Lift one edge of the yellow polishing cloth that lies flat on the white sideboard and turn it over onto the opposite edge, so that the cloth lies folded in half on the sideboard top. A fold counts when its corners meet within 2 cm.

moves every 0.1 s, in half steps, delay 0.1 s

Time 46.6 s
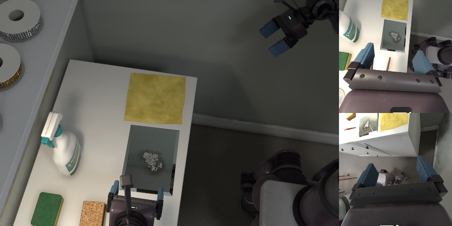C561 R586733444428564474493530595094e702721439 L488722324509558581599503486094e561721256

hold
R500502500
R500504500 L500498500
R500510500e501506502 Le496508498
R500514500e501510504 Le493514498
R500518500e502512503 L500500500e493518498
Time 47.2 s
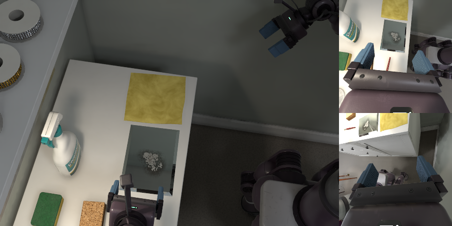C561 R586734444428564474493530595094e702721439 L488722324509558581599503486094e560722256

R500520500e501514502 Le490518497
R500526500e501518502 Le489522496
R500530500e501520502 L500498500e486526495
R500532500499500498500e501522502 Le484530495
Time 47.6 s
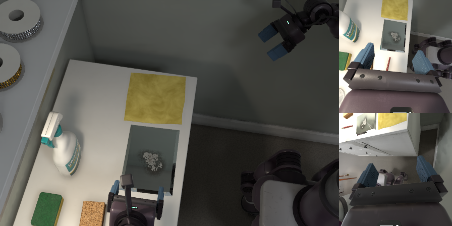C561 R586739444428564474493530595094e702724439 L488722324509558581599503486094e559726255

R500536500e502524499 Le481532494
R500538500e500524497 L500496500e479534495
R500542500e502524496 Le476536495
R500544500e502524496 Le474538495
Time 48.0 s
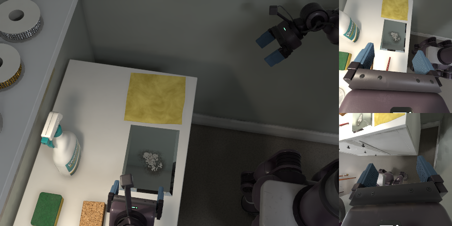C561 R586747444428565474493531595094e702729439 L488722324509558581599503486094e555733254

R500544500e501522494 Le472538496
R500544500e501520494 L500498500e472538496
R500544500502500499500e500518493 Le471536494
R500546500e498518491 Le469536495
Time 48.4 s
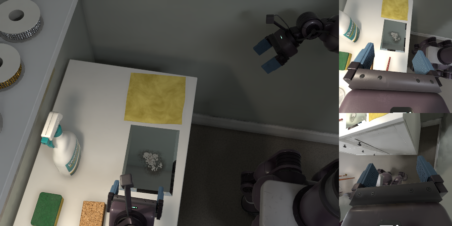C561 R586757445428565474493531595094e703734438 L488722324509558581599503487094e549741253

R500546500e500516490 Le468536497
R500546500e499514488 Le466538498
R500542500e499512488 Le463538497
R500540500e497510490 L500500500e462538498
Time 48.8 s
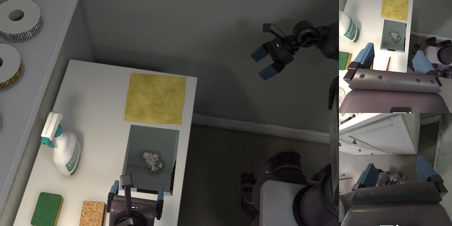C561 R586767445429565474494530595094e703738436 L488722324509558581599503487094e542749252

R500538500e497508490 L500500500e460536497
R500536500e496506488 L500502500e460536500
R500534500e496504488 Le458536501
R500532500498500501500e494502489 L500502500e457534502
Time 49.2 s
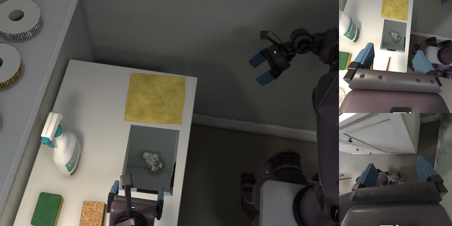C561 R586775444429565474494530595094e702739433 L488722324509558581599503487094e534757251

R500526500e494502489 Le464526502
R500522500e496504491 Le471518501
R500520500501500502500e497504492 L500500500e478514501
R500518500e495504494 L500506500e484514502
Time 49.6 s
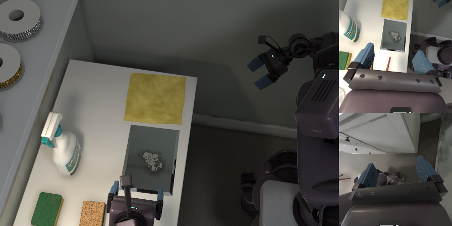C561 R586780444429565474493531595094e701740431 L488722324509558581599503487094e526763252

R498512501e496502495 Le488510501
R500506500 L500504500
R500502500 L500502500
hold
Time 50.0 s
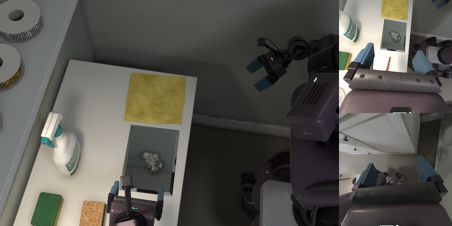C561 R586783445428565474493530595094e700740430 L488722324509558581599503486094e523765252

R500502500500500500500
hold
hold
L509508513500500500496e501498487
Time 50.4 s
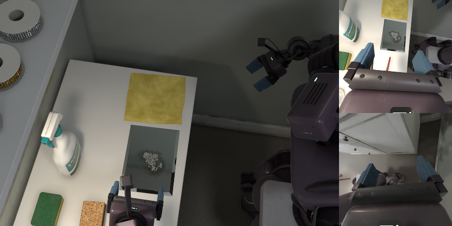C561 R586783445428564474493530595094e700741430 L488722324509558581599503486094e523765252

L522518526500498500500e506498478
L531526539497496500500e512508489
L538532549498494501500e514520509
L546538563500494500500e518532524
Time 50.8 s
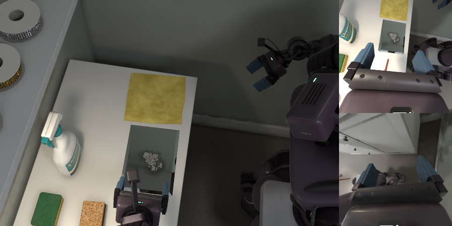C561 R585783445428564474493530595094e700741430 L491725329508558581599503488090e524765249

L551544569500492500500e519540536
L552544574498492501500e521546552
L551544576498492501500e522544556
L548544579500494500500
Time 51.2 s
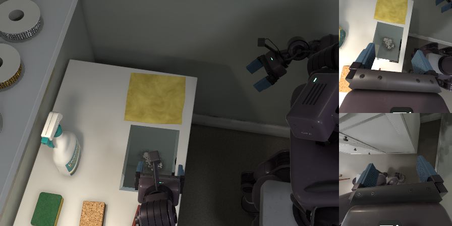C561 R586783444428564474493530595094e700741430 L502734343503559581600504494090e528773257

L547544580500494500500
L543544582500492500500
L540542585498492501500e540548588
L537542584498492501500e565562619
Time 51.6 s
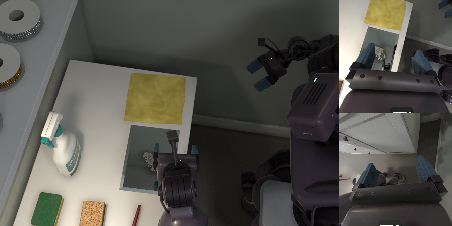C561 R586783445428564474493530595094e700741430 L512744361498560580600504499090e532780268

L534540587500492500500e584560627
L528540589500492500500e591546624
L523538592500492503500e595530619
L519536593e589516608
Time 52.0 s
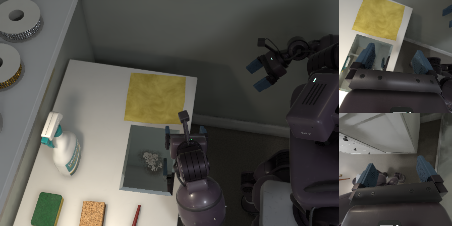C561 R585783444428565474493530595094e700741430 L519753380494560580600504505090e549792294

L514534589
L507528580500498500500e511492539
L501524569e481488514
L499518553e476488508
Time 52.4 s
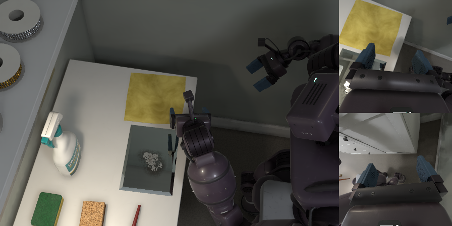C561 R586783445428565474493530595094e700741430 L522760399491560579600505507090e560793311

L498512534e474490499
L497506517e480494497
hold
hold
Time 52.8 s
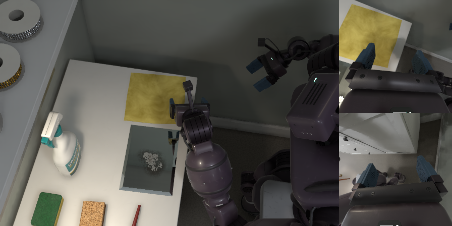C561 R586783445428564474493530595094e700741430 L522763407491560579600505507090e556791312

hold
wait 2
L502508513500502500500
L505518531500504500500e499496508
L509528546500504503500e488492507
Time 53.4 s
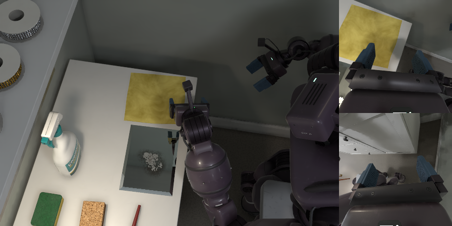C561 R586783444428564474493530595094e700741430 L522763408491560579600505507090e556791312

L511534552500506503500e477490502
L508540548500506503500e484492502
L507542540500506503500e486494498
L505534524e490496493
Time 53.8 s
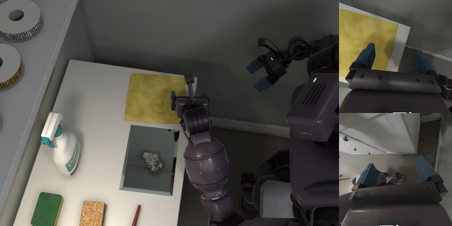C561 R585783445428564474493530595094e700741430 L524770419494561579600507503090e553790313

L501526512501502502500e497500492
L501516504
hold
hold
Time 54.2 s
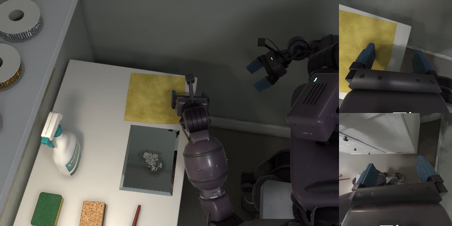C561 R586783445428564474493530595094e700741430 L525776422494560580600509501090e552789313

hold
L500502497
L500504497
L500504500
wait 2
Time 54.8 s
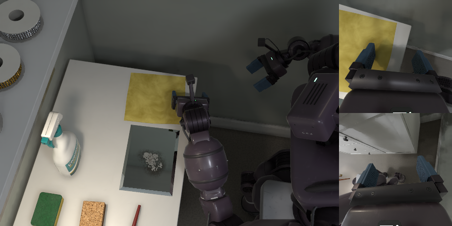C561 R586783444428564474493530595094e700741430 L525776422494560580600509501090e552789312

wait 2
L503504498
L509504496
L518504494
L524504492
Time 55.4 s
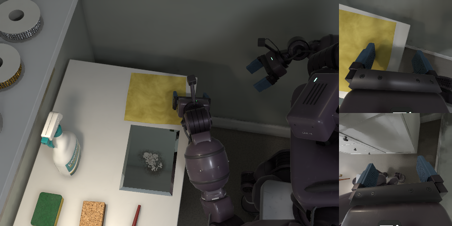C561 R586783445428564474493530595094e700741430 L526776421494560580600509501091e552790312

L529504489e508508487
L531504487
L531504487e508508487
L532504489
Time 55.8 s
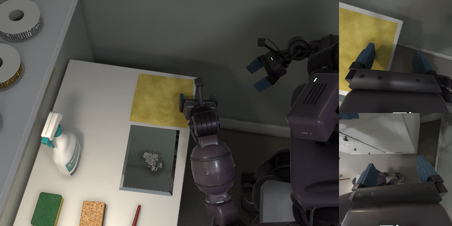C561 R586783444428565474493530595094e700741430 L532776419494560580600509501091e555792309

L527504490e502504486
L521504492
L514506495
L509504498
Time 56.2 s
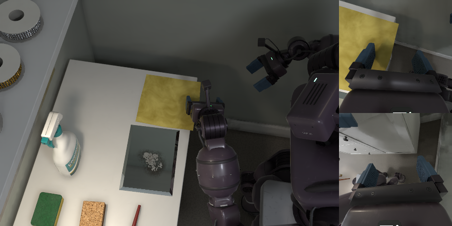C561 R586783444428564474493530595094e700741430 L537776417494560580600510501091e555793307

hold
hold
hold
L503502500500506510500
L501500502501512524486e488498494
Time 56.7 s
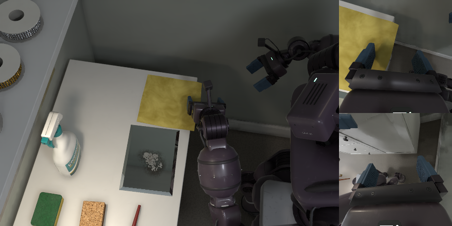C561 R586783444428564474493530595094e700741430 L538776417494560580600510501091e556793307

L486496518501516532500e487492509
L469496535502516533500e482486523
L458502541504514532500e481484521
L456506535505512531500e475484513
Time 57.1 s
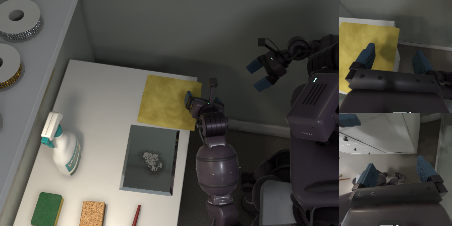C561 R586783445428564474493530595094e700741430 L535776421490558581595530491085e553791308

L465496521503508520500
L479484508
L487476502
L491476502
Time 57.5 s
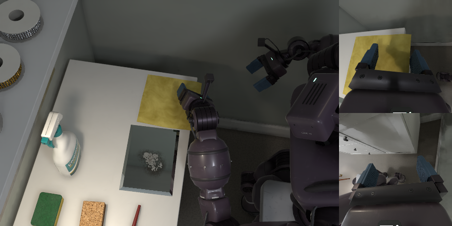C561 R586783445428564474493530595094e700741430 L527775426486554583588544485077e548788311

L496486501
hold
hold
L500500500500500500460
L500500500500500500460
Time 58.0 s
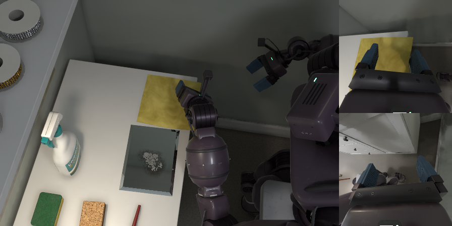C561 R586783445428564474493530595094e700741430 L526772426486554583589544486077e547787312

L500500500500500500460
hold
L500500500
L500500500500500500460
L500500500500500500460
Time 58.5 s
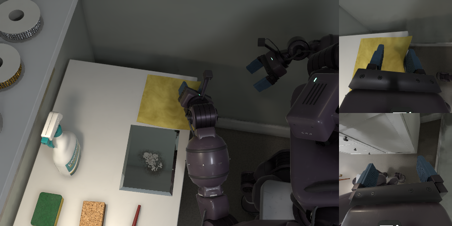C561 R586783445428564474493530595094e700741430 L526772426486554583589544486046e547787312

L500500500500500500462
hold
hold
hold
